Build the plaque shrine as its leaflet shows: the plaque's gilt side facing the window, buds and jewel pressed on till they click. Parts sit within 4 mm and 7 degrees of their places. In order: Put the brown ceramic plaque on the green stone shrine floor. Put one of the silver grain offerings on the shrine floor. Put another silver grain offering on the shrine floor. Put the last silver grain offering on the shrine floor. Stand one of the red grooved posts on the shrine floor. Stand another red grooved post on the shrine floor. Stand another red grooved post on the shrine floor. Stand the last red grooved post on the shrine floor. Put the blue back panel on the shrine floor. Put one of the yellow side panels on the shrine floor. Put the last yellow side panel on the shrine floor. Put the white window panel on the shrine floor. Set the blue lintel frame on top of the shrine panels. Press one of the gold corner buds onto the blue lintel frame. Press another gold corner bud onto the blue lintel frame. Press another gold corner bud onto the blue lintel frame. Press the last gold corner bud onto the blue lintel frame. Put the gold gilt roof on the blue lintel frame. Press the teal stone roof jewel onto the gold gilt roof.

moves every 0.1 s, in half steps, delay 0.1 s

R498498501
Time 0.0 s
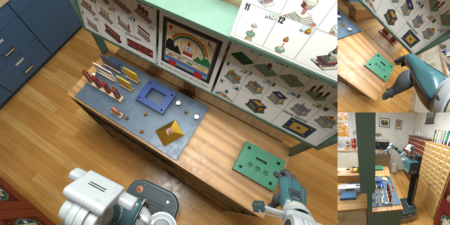C567 R576692257500600499541501591096t515488623i521606624m504606625r487607622l472604602e543687171

R498494501
R496482502e499482498
R496464502e497462495
R496450502e498450496
R497444499e501450502
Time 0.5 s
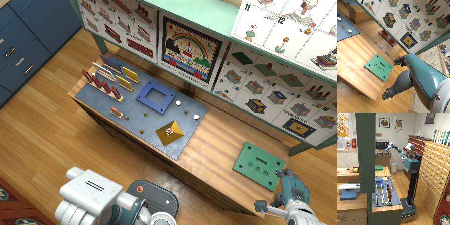C567 R576687258500600499541501591096t515488623i521606624m504606625r487607622l472604602e544683171

R497444499e504456503
R498448501e500454500
R498454501e500456500
R498464501e495456494
R496480502e492466493
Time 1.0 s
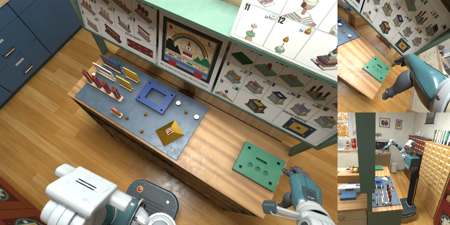C567 R576673257500600499541501591096t515488623i521606624m504606625r487607622l472604602e544671172

Re496488495
hold
R498498501
hold
hold
B501505498
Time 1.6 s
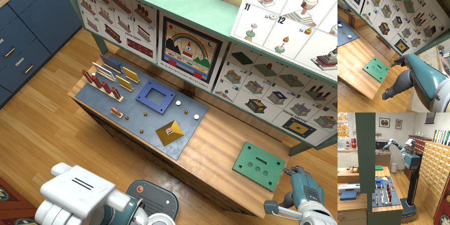C567 R576672257500600499541501591096t515488623i521606624m504606625r487607622l472604602e543667171

B502516492
B505530484
B507544477
B510554471
B511561468
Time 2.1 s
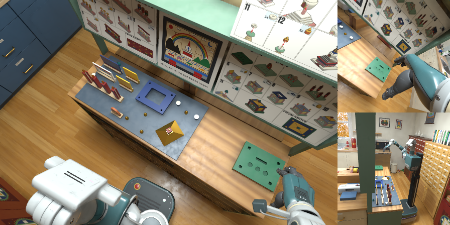C567 R568672258500600499544501590096t515488623i521606624m504606625r487607622l472604602e532667173

B511563467
B510561469
B509555471
B508546475
B506534481
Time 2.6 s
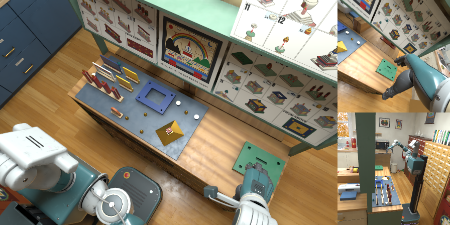C567 R543672262500600499554501584096t515488623i521606624m504606625r487607622l472604602e499667181

B504520489
hold
hold
hold
hold
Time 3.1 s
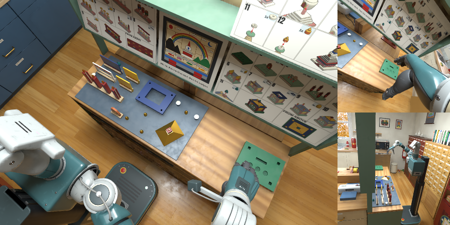C567 R537672263500600499557501582096t515488623i521606624m504606625r487607622l472604602e488667184

hold
hold
hold
hold
hold
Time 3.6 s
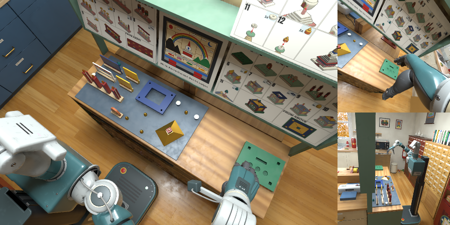C567 R536672263500600499557501582096t515488623i521606624m504606625r487607622l472604602e489667184

E489497
E471493
E456490
E459491
hold
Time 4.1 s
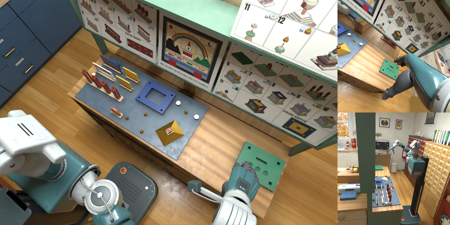C567 R537672263500600499557501582096t515488623i521606624m504606625r487607622l472604602e489667184

hold
hold
hold
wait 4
Ri501500500r500489501l500498501
Ri502500500m501500500r500458494l502476507
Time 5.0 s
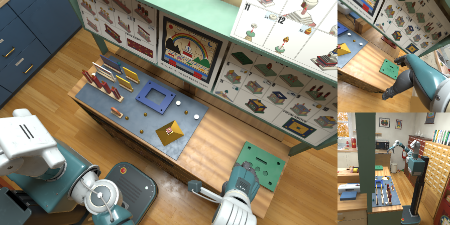C567 R537672263500600499557501582096t515488623i521606624m504606625r487607622l472604602e489667184

Rm502500500r502436467l506446496
Ri502500500r503447447l507438468
Rr502475452l504460454
Rl502486464
hold
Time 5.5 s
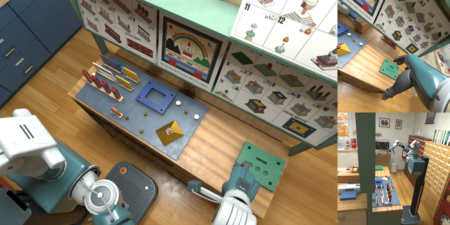C567 R537672263500600499557501582096t515488623i524605624m506606625r490540570l478538570e489667184

Rr500500498l501500497
R497500503l501500498
R496502507l501500498
R496508516500500503500r500500499
R497512527499500507500l500500498e520506513
R496518537497500509500e529508522
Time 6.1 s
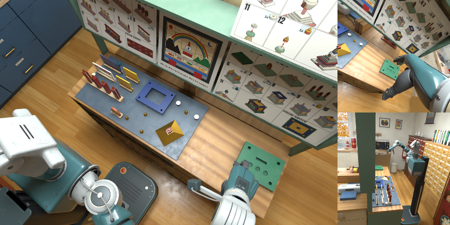C567 R536673264499600499557501582096t515488623i524605624m506606625r490540566l479538562e489667184

R494524547497500509500e535510527
R491530557498500511500l500501499e539512531
R485532566496500513500e544510538
R480536574495500511500e548512545
R474540583493500513500e551514553
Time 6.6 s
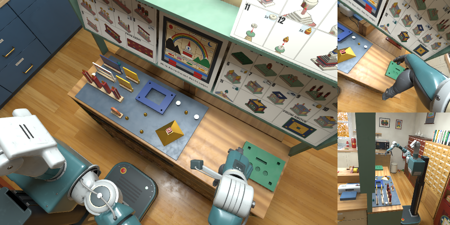C567 R534680276490599497557509582096t515488623i524605624m506606625r490540566l478539560e499670192

R468542590493500513500e553512563
R461546595491500513500
R451546596491500513500
R442546600490500510500
R433546601490500507500
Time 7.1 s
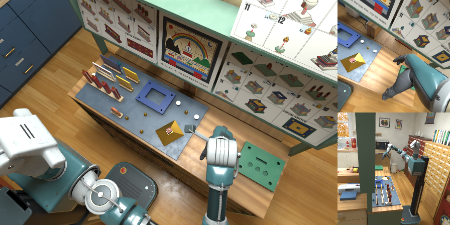C567 R525691299478597489555521581096t515488623i524605624m506606625r490540566l478539560e513674211

R423544600489500506500
R414544598489502503500e535498604
R406544595489502500500e526486607
R398540588491500497500e518490613
R391542581493500496500e508504623
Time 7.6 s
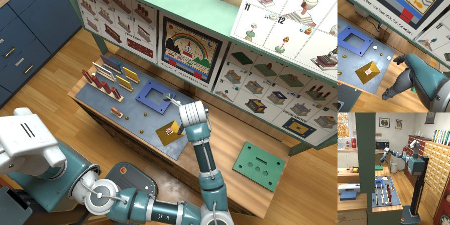C567 R505703325474594480555532577096t515488623i524605624m506606625r490540566l478539560e523676239

R386538575493500493500e501508624
R383538566495500490500e491500623
R382536559498500490500e483498621
R380532549502500489500
R381532539502500489500e464498614
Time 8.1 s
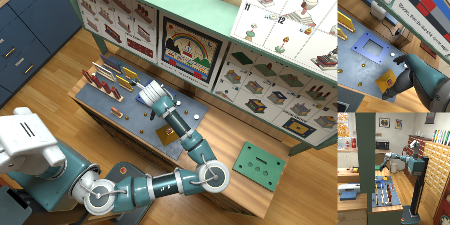C567 R477713343480595475557532576096t515488623i524605624m506606625r490540566l478539560e522676272

R384528531505498489500e457494608
R388526524508498488500e454496599
R393526515511496488500e448496591
R397524508512496490500e442496585
R404522503511496491500e442496577
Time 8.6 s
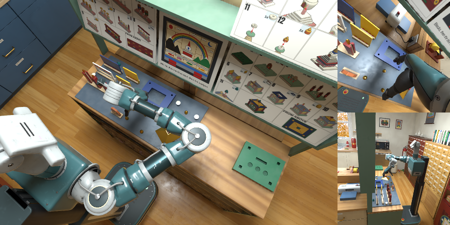C567 R448721351491598480559521578096t515488623i524605624m506606625r490540566l478539560e510675301

R411520499511496494500e439494569
R419518496511496494500e441494560
R426516491513496495500e444492551
R435514491513496495500e451494544
R443512491511496497500e452494537
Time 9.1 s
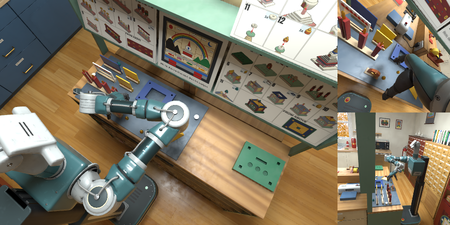C567 R427726351498600490557509582096t515488623i524605624m506606625r490540566l478539560e494673318

R452510490510496498500e456496530
R460510490507498498500e467500524
R470504491506498500500e474498516
R479504494506498500500
R487502496
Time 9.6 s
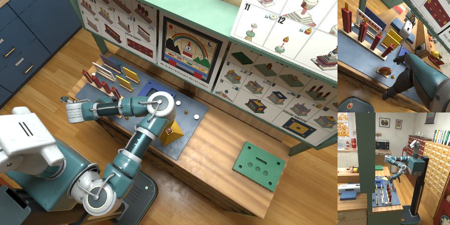C567 R415728349500600499555501584096t515488623i524605624m506606625r490540566l478539560e483672326

R493500499
hold
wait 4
R497500497
hold
hold
